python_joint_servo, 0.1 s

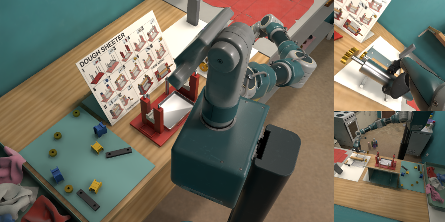R joints 130 129 -124 59 108 -50 -63, 171 -749 118, 10 -4 -99, 95 -28 11, 35, tips 14 18 124, 23 69 126, 5 69 125, -10 43 56, -22 42 51. Torso joints 840. Base. Camera -39 460 1220, 25 -55 -80, -91 -41 0
arm.servo_j([2.270, 2.253, -2.161, 1.021, 1.880, -0.870, -1.092])
arm.gripper.move(0.035)
arm.move_thumb(0.014, 0.018, 0.124)
arm.move_index(0.023, 0.069, 0.126)
arm.move_middle(0.005, 0.069, 0.125)
arm.move_ring(-0.010, 0.043, 0.056)
arm.move_little(-0.022, 0.042, 0.051)
torso.move(0.840)
base.move(0.000, 0.000, 0.000)

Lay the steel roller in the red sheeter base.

arm.servo_j([2.148, 2.256, -2.056, 1.140, 1.863, -0.887, -0.981])
arm.gripper.move(0.021)
arm.move_thumb(0.018, 0.058, 0.110)
arm.move_index(0.021, 0.047, 0.118)
arm.move_middle(0.005, 0.051, 0.117)
arm.move_little(-0.021, 0.041, 0.052)
